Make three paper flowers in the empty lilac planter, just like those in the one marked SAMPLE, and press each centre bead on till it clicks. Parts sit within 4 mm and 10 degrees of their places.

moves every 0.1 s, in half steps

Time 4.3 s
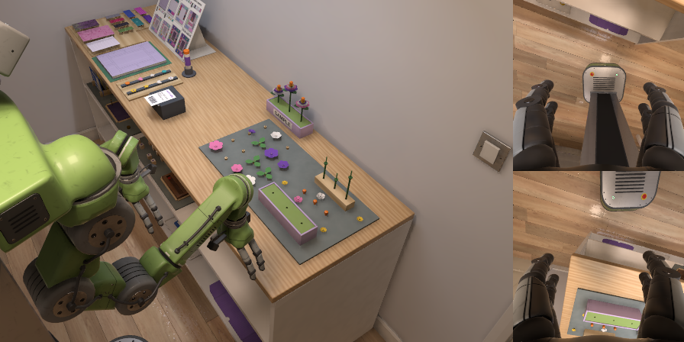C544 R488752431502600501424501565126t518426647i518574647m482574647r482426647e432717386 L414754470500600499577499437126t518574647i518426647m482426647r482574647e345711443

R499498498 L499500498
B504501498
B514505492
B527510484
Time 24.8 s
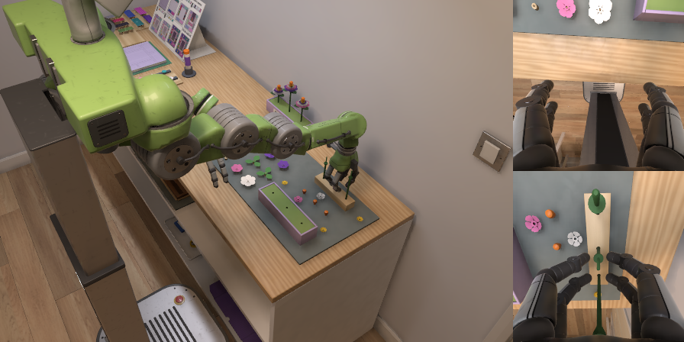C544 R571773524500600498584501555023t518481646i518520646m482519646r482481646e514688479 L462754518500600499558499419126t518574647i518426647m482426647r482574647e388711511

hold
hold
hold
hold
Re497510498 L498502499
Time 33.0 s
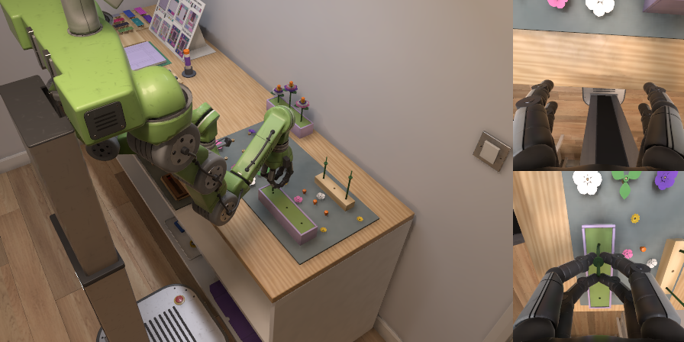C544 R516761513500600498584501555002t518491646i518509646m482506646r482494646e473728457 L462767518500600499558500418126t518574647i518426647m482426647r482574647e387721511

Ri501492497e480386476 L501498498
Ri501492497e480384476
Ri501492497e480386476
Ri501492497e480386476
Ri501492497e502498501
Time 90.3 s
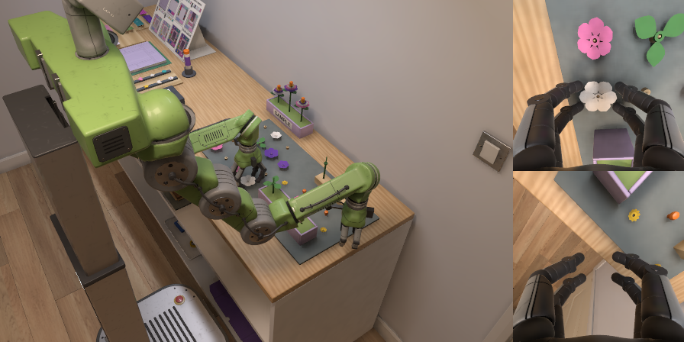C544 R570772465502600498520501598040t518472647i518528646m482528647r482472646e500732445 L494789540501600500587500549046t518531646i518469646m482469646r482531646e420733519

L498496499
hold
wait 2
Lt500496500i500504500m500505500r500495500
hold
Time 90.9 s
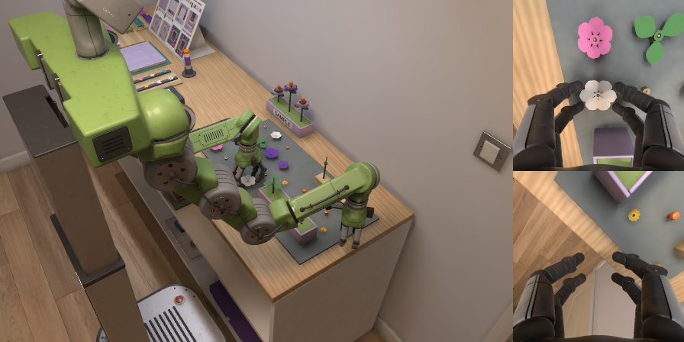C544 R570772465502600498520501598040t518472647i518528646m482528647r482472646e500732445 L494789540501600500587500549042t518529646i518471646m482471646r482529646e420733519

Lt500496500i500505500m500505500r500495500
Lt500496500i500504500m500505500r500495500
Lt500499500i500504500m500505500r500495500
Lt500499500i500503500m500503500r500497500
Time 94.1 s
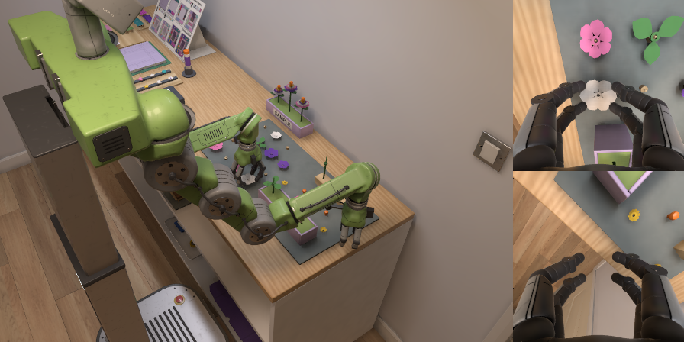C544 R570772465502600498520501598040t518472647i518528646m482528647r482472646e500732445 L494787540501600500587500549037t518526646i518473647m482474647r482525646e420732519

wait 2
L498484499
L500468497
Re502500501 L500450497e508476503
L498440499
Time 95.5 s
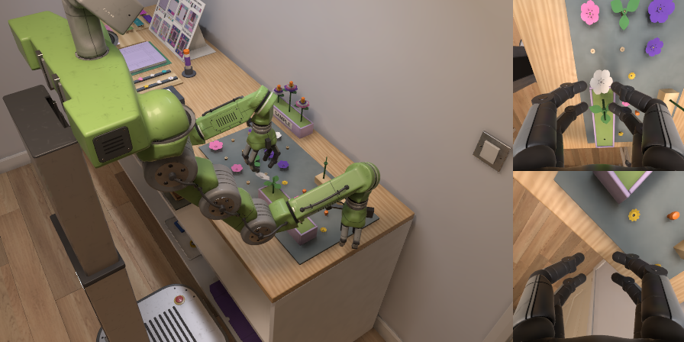C544 R570772465502600498520501598040t518472647i518528646m482528647r482472646e500732445 L506758527500600500587500549033t518525646i518476646m482476646r482524646e433717517

L546484444
L541494451t500497501i500503501m500503501r500496501
L526510467i500503501m500503501r500497501
L512518484t500497501i500504501m500504501r500497501
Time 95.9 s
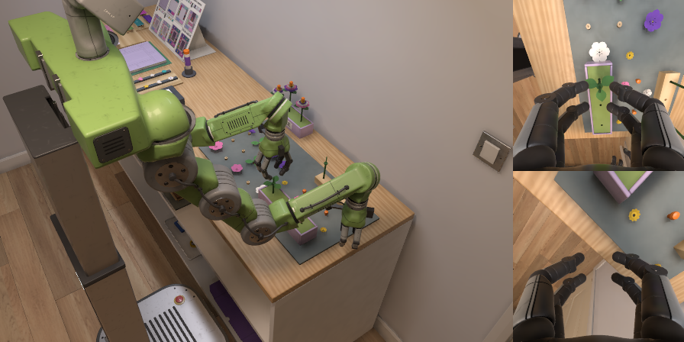C544 R570772465502600498520501598040t518472647i518528646m482528647r482472646e500733445 L515757517500600500587500549029t518523647i518478647m482479646r482521647e441714514

L502516497t500495500i500505500m500505500r500495500
Lt500495500i500506500m500505500r500495500
Lt500495500i500506500m500506500r500494500
Lt500495500i500505500m500505500r500495500
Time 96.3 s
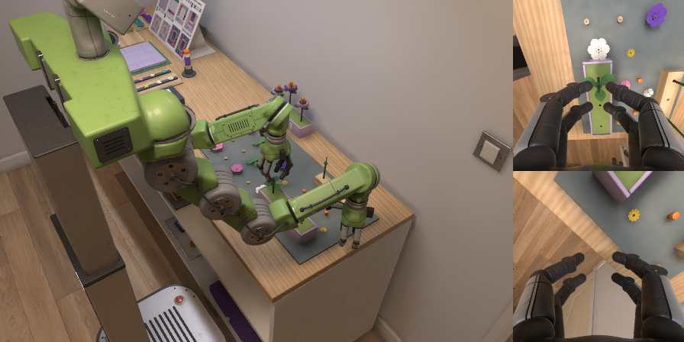C544 R570772465502600498520501598040t518472647i518528646m482528647r482472646e500733445 L516759516501600500587500549017t518517647i518484647m482485647r482515647e441715514

Lt500495500i500506500m500505500r500494500
Lt500495500i500506500m500506500r500494500
Lt500495500i500506500m500505500r500494500
Lt500495500i500506500m500506500r500494500
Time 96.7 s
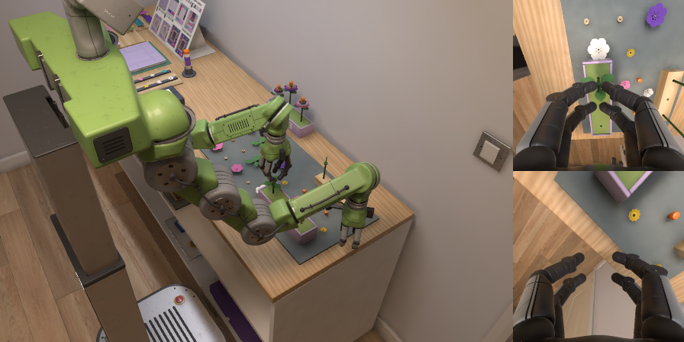C544 R570772465502600498520501598040t518472647i518528646m482528647r482472646e500733445 L516759516501600500587500549004t518510647i518491647m482491647r482509647e441715514

Lt500496500
Lt500507503i500493503m500494503r500507503
Lt500523506i500472505m500475505r500530506
Lt500550504i500447503m500451504r500551503
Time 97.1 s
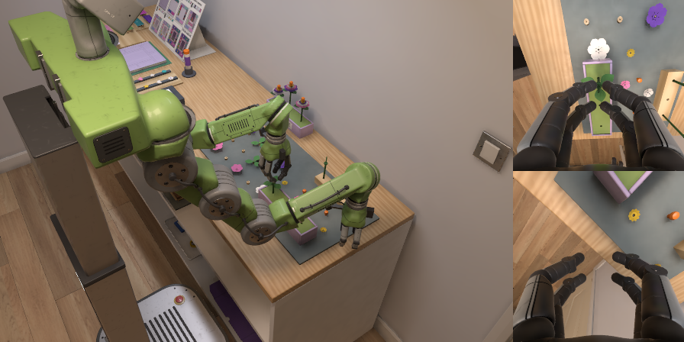C544 R570772465502600498520501598040t518472647i518528646m482528647r482472646e500733445 L516759516501600500587500549007t518513649i518490649m482489649r482510649e441715514

Lt500548499i500444497m500450499r500553497
Lt500535495i500459494m500462496r500537495
Lt500520494m500476493r500522494
Lt500511496i500492497
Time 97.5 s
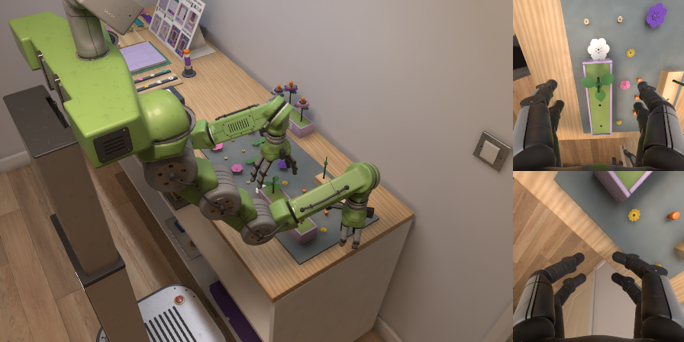C544 R570772465502600498520501598040t518472647i518528646m482528647r482472646e500733445 L516759516501600500587500549125t518569649i518429648m482433649r482569649e441715514

Lt500506498
Lt500503499m500497499
L496498502t500494500i500502500m500503500r500498500
L491498509i500508500m500506500r500492500
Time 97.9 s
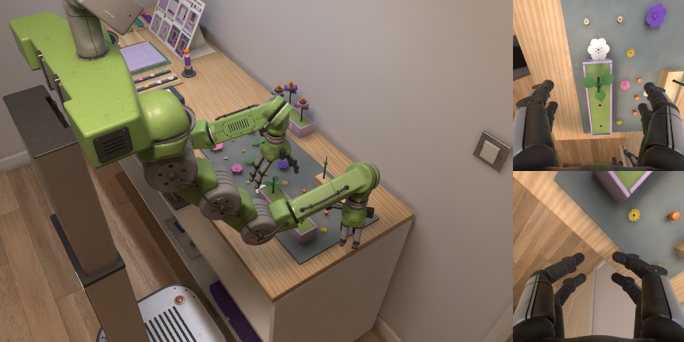C544 R570772465502600498520501598040t518472647i518528646m482528647r482472646e500733445 L516759517501600500587500549126t518573647i518427647m482427647r482573647e441715514

L485496517t500492500i500512500m500508500r500488500
L478496526t500490500i500511500m500510500r500489500
L473496534t500491500i500510500m500512500r500489500
L469496539t500493500i500510500m500512500r500489500
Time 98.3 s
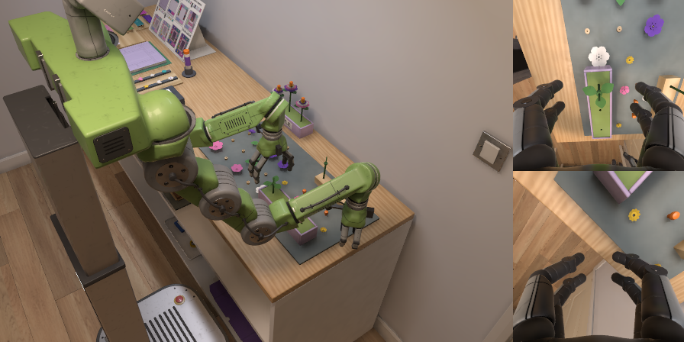C544 R570772465502600498520501598040t518472647i518528646m482528647r482472646e500733445 L512759521501600500587499549104t518560647i518441647m482440647r482559647e438715515

L467500542t500495500i500510500m500512500r500489500
L468512544t500494500i500510500m500512500r500489500
L472526539t500493500i500511497m500512496r500489495
L482540529t500492500i500511493m500512491r500489491
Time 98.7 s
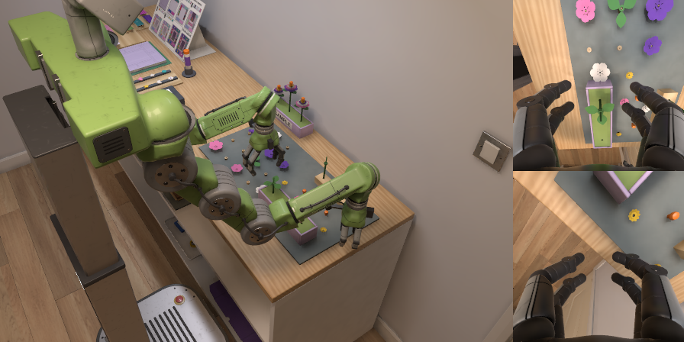C544 R570772465502600498520501598040t518472647i518528646m482528647r482472646e500733445 L507761530501600500587499549083t518552647i518454646m482455646r482544646e433718518

L493548517t500491500i500512487m500513485r500488485
L499548509t500491496i500511487m500507490r500493490
L498544503t500491492i500503493m500503493r500497493
L498534503t500491489i500502496m500501497r500498497
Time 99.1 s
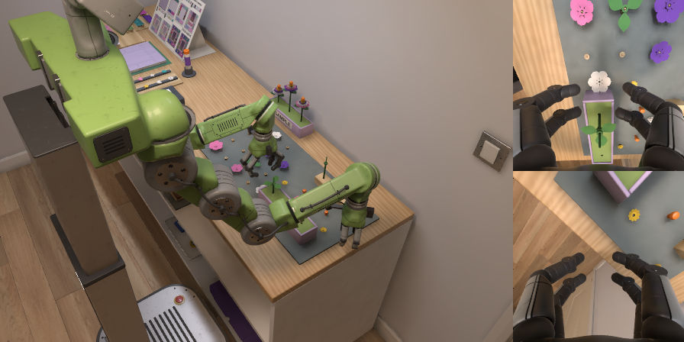C544 R570772465502600498520501598040t518472647i518528646m482528647r482472646e500733445 L506771532500600500587500549056t518540643i518468633m482468632r482532632e432722519

L499524502t500490489i500499500m500500499r500500499
Lt500492498i500507497m500506498r500493498
Lt500503503i500501499m500501500r500499500
L496500499t500502499
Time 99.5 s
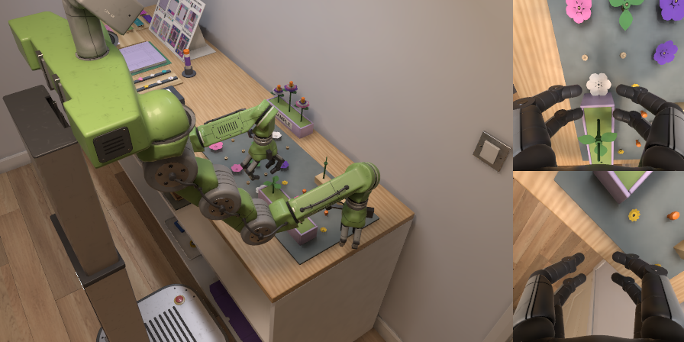C544 R570772465502600498520501598040t518472647i518528646m482528647r482472646e500733445 L506774533501600500587500549045t518532637i518471630m482471630r482529630e431724519

Lt500498496i500502499m500502499r500499499
Lt500493496i500509497m500509497r500491497
Lt500498496i500499500m500499500r500501500
hold
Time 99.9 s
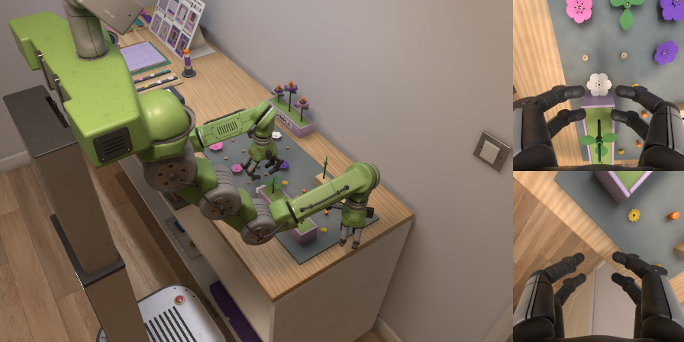C544 R570772465502600498520501598040t518472647i518528646m482528647r482472646e500733445 L506774532501600500587499549038t518529632i518475629m482475629r482525629e431724519

Lm500494502r500506502
Lt500501500
hold
hold
L499504502500498500500
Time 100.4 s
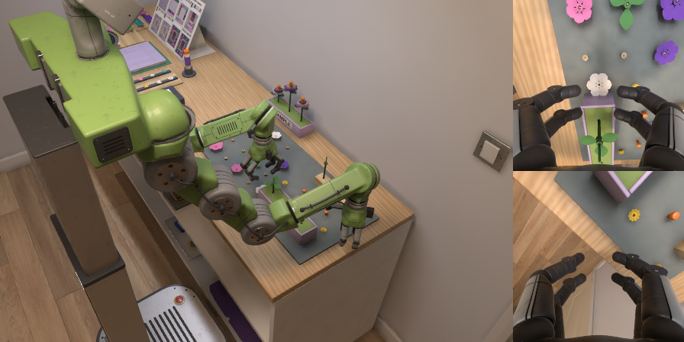C544 R570772465502600498520501598040t518472647i518528646m482528647r482472646e500733445 L506774532501600500587500549046t518531631i518470630m482469631r482531631e431724519

L500512500500496500500i500499500m500499500
L501520498500496500500
L502526497500496500500
L501534496500496500500
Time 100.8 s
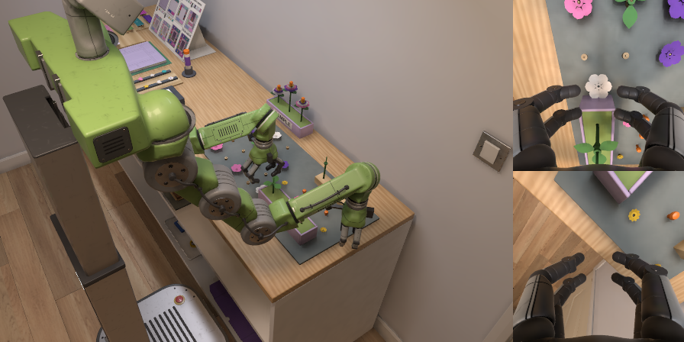C544 R570772465502600498520501598040t518472647i518528646m482528647r482472646e500733445 L507778532500600500586500551046t518531631i518469630m482469631r482531631e432725519

L500536497501496498500t500501500r500501500
L498536499500496497500
L499530502500494497500
L497524500
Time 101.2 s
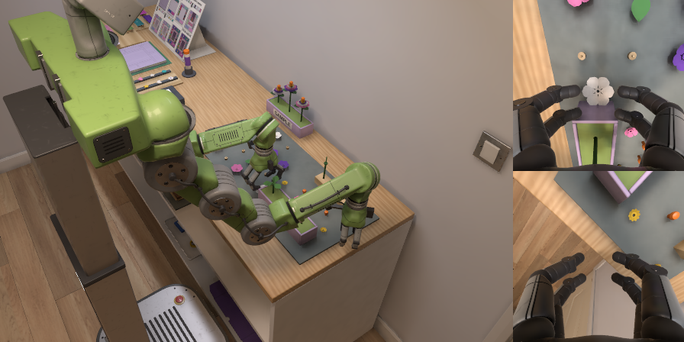C544 R570772465502600498520501598040t518472647i518528646m482528647r482472646e500733445 L507786532501600500584500554047t518532631i518469630m482469631r482532631e431728518

L496516499500496500500
L496508499
hold
hold
hold
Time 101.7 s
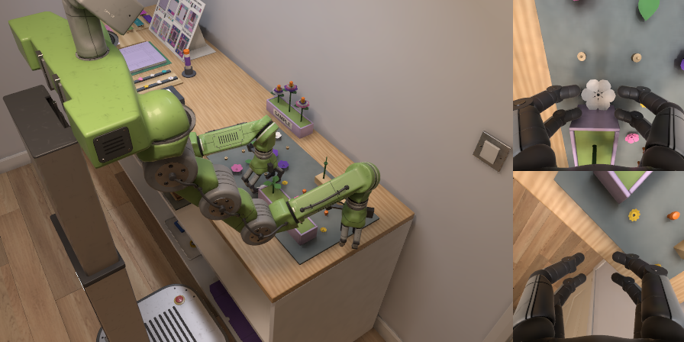C544 R570772465502600498520501598040t518472647i518528646m482528647r482472646e500733445 L507788532500600500583500556047t518532631i518469630m482469631r482532631e431729518

hold
L499502502
L499504502
L497506500
L497508500
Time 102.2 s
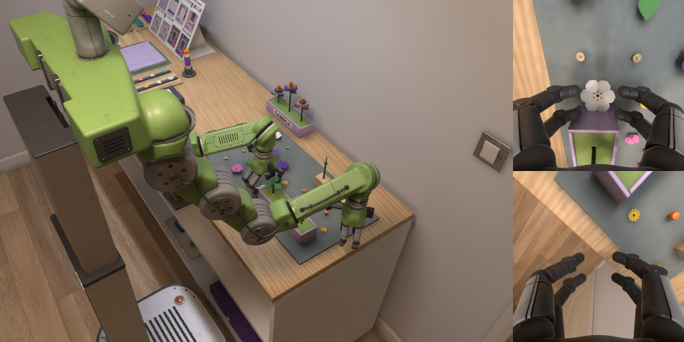C544 R570772465502600498520501598040t518472647i518528646m482528647r482472646e500733445 L507789532500600500583500556047t518532631i518469630m482469631r482532631e431729518

L496510499
L496510499
L496510499
L498510499
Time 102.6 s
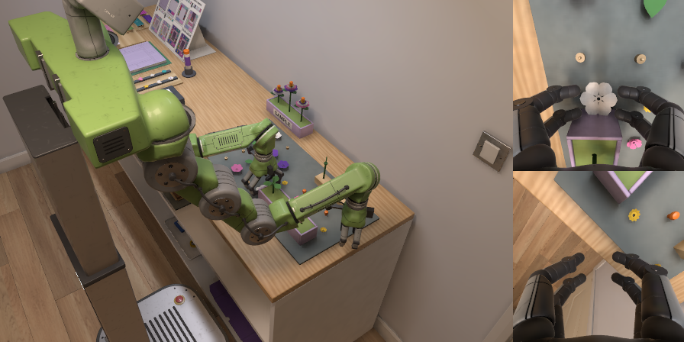C544 R570772465502600498520501598040t518472647i518528646m482528647r482472646e500733445 L507791532500600500583500556047t518532631i518469630m482469631r482532631e431730518

L498510499
L497510500
L495510504
L495506506
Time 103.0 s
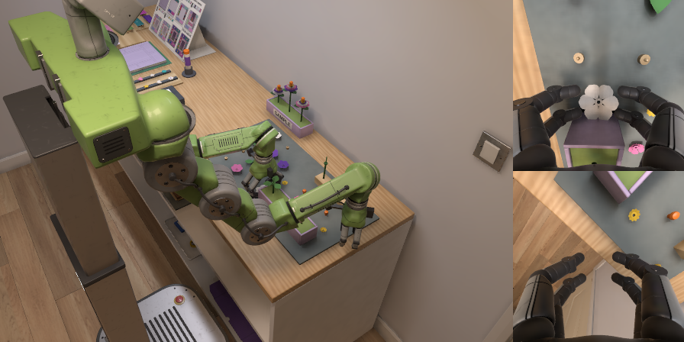C544 R570772465502600498520501598040t518472647i518528646m482528647r482472646e500733445 L507794532500600500583500555047t518532631i518469630m482469631r482532631e431731518

L494502508
L491500509
L491498509
L491498509
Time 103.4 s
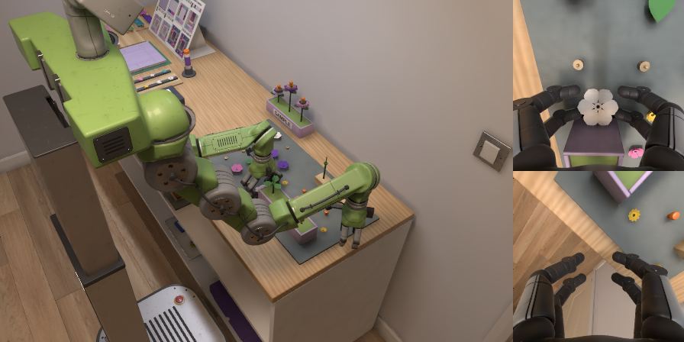C544 R570772465502600498520501598040t518472647i518528646m482528647r482472646e500733445 L506794533501600500583500556047t518532631i518469630m482469631r482532631e430731519

L493498507
L494500505
hold
L496500502
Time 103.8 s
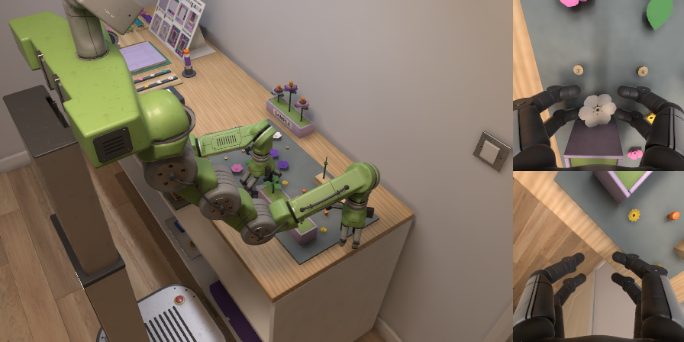C544 R570772465502600498520501598040t518472647i518528646m482528647r482472646e500733445 L505794535501600500583500556047t518532631i518469630m482469631r482532631e429731519

hold
hold
hold
hold
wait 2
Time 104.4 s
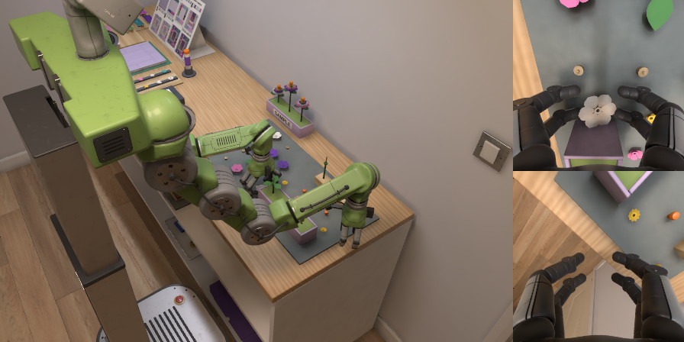C544 R570772465502600498520501598040t518472647i518528646m482528647r482472646e500733445 L505794535501600500583500556047t518532631i518469630m482469631r482532631e429731519

L498498499
L501498496
L502500494
L503500492
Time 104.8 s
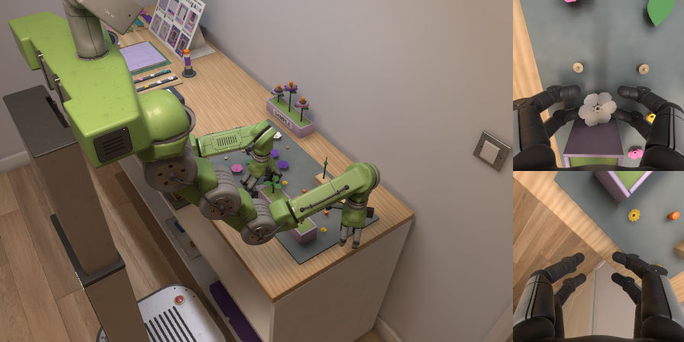C544 R570772465502600498520501598040t518472647i518528646m482528647r482472646e500733445 L506794534500600500583500556047t518532631i518469630m482469631r482532631e430731519

L504500491
L506498492
L503498492
L501498496
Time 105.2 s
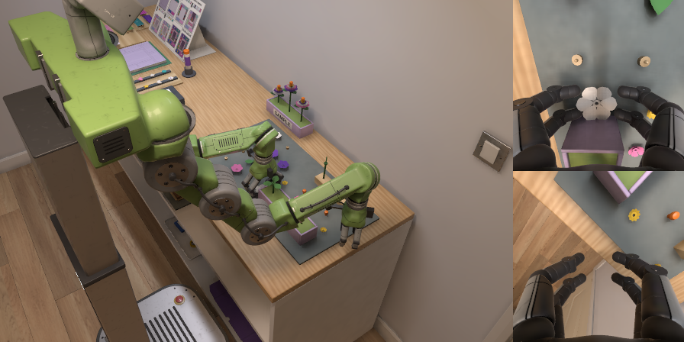C544 R570772465502600498520501598040t518472647i518528646m482528647r482472646e500733445 L507794532500600500583500556047t518532631i518469630m482469631r482532631e431731518

L500498497
hold
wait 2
Lt500496500i500504500m500504500r500496500
Lt500498500i500503499m500504499r500496499
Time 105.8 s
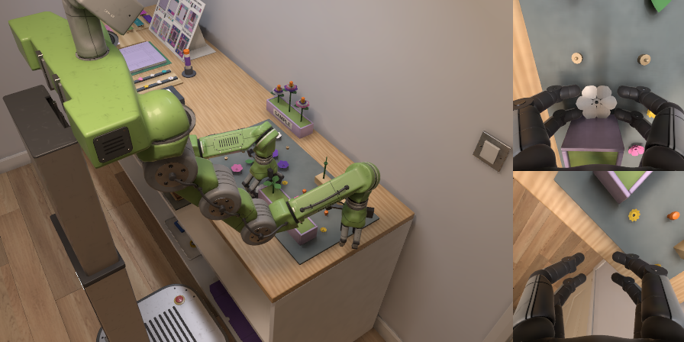C544 R570772465502600498520501598040t518472647i518528646m482528647r482472646e500733445 L507794532501600500583500556046t518531631i518469630m482469631r482531631e431731518

Lt500499500i500501500m500502500r500498500
Lt500498500i500501500m500501500r500499500
Lt500497499i500503500m500503499r500497499
Lt500499500i500501500m500501500r500499500
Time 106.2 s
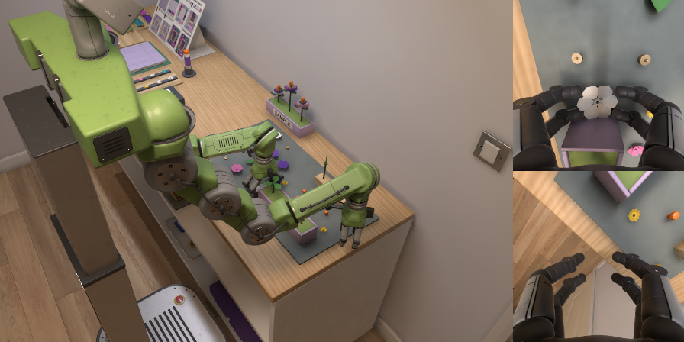C544 R570772465502600498520501598040t518472647i518528646m482528647r482472646e500733445 L507794532501600500583500556040t518528630i518472630m482472630r482528630e431731518

Lt500498499i500503499m500503499r500497499
Lt500500501i500500501m500499501r500500501
hold
Li500499501
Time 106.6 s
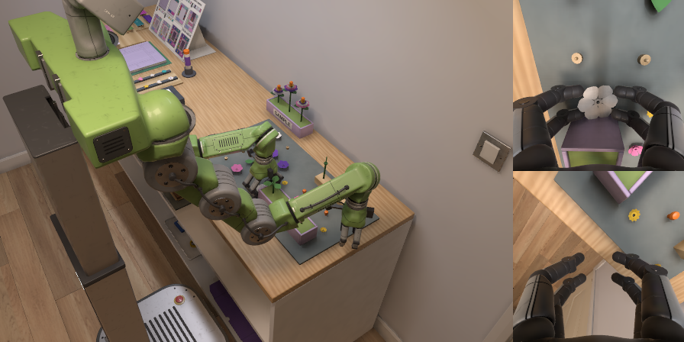C544 R570772465502600498520501598040t518472647i518528646m482528647r482472646e500733445 L507794532501600500583500556038t518527631i518473631m482473631r482527631e431731518

Lr500501500
hold
hold
L497496500t500504500i500496500m500496500r500504500
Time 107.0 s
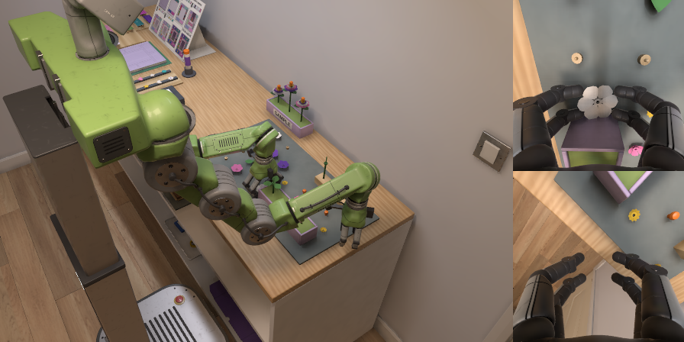C544 R570772465502600498520501598040t518472647i518528646m482528647r482472646e500733445 L507794532501600500583500556039t518527631i518473631m482472631r482528631e431731518

L497494500t500502500i500497500m500498500r500502500
L498490499t500504500i500496500m500496500r500504500
L498488499
L497486500r500502500
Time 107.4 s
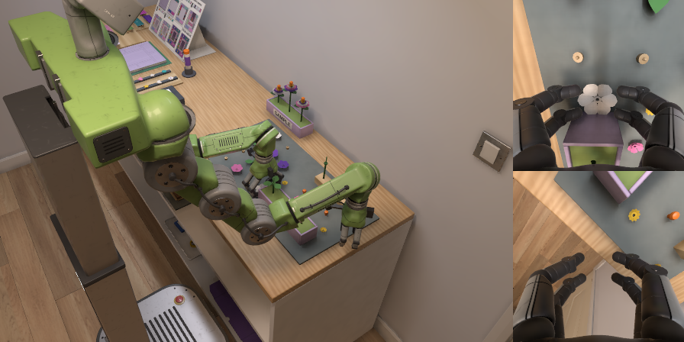C544 R570772465502600498520501598040t518472647i518528646m482528647r482472646e500733445 L507793532501600500583500556047t518532631i518469631m482469631r482531631e431730518

L496486502
L497488500
hold
L498496499
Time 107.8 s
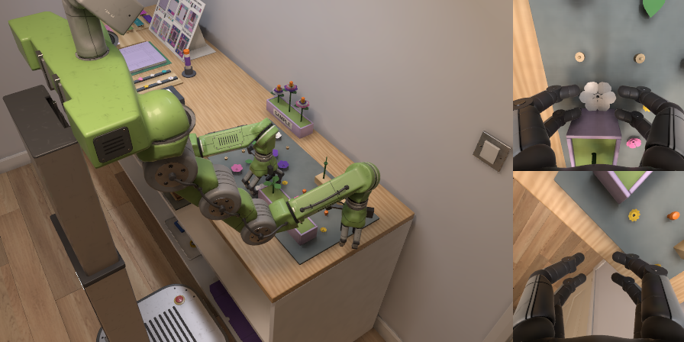C544 R570772465502600498520501598040t518472647i518528646m482528647r482472646e500733445 L507791532501600500583500556048t518532631i518468631m482468631r482532631e431730518

hold
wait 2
L497498500t500495500i500505500m500505500r500495500
hold
Lm500505500
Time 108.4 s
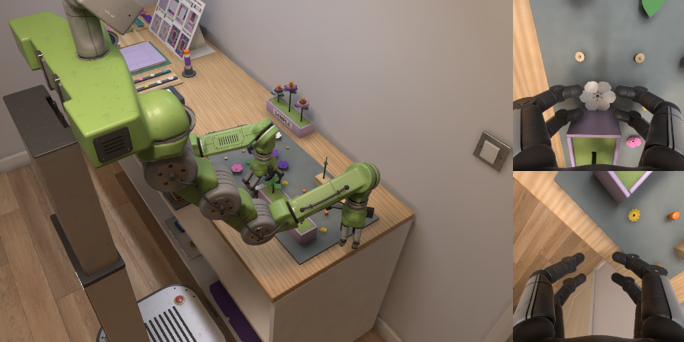C544 R570772465502600498520501598040t518472647i518528646m482528647r482472646e500733445 L507790532501600500583500556040t518528631i518472631m482472631r482528631e431730518

L497498500t500498499i500502499m500502499r500498499
Lt500495498i500506498m500506498r500494498
Lt500500499i500502499m500502499r500498499
Lt500498499i500505499m500505499r500495499
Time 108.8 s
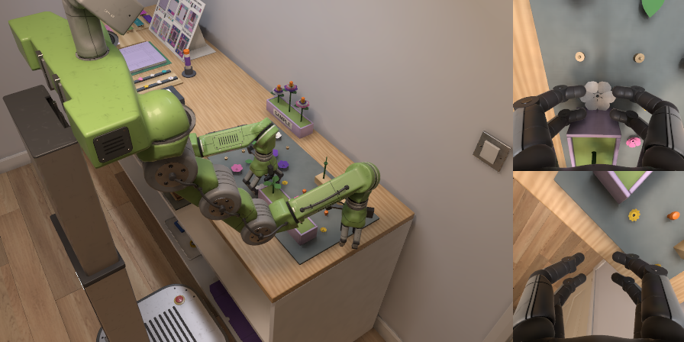C544 R570772465502600498520501598040t518472647i518528646m482528647r482472646e500733445 L507790532501600500583500556034t518526630i518476629m482476629r482524629e431730518

Lt500502501i500498501m500498501r500502501
Lt500501501i500497501
hold
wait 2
L496502499
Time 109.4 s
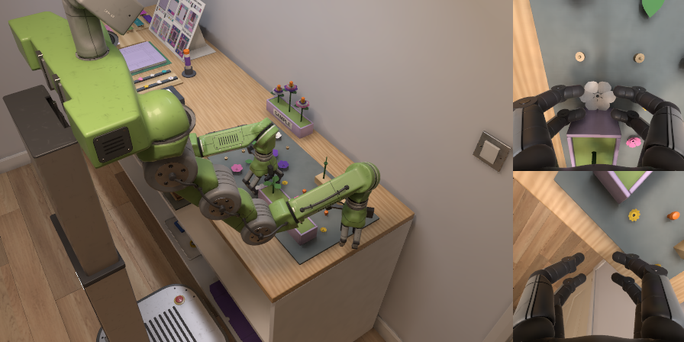C544 R570772465502600498520501598040t518472647i518528646m482528647r482472646e500733445 L507790532501600500583500556037t518526631i518474630m482474630r482526630e431730518

L497504500
L497504500
L497504500
L497506500
